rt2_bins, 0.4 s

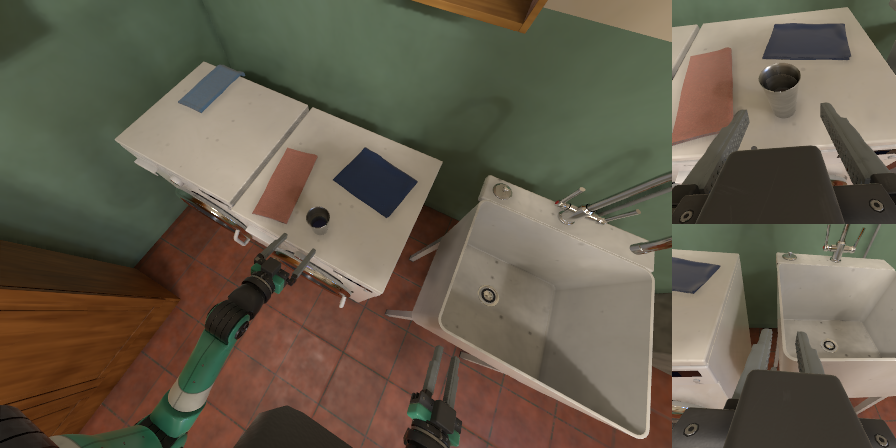R 283 -229 169, 91 -9 -41, -10 -99 0, 26. L 344 200 139, 87 0 -50, 0 -100 0, 80. Base. Camera 249 27 730, 32 18 -93, 48 -88 0

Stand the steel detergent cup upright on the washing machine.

0 128 128 102 128 128 128 171 128 128 102 128 128 128 0 128 128 128
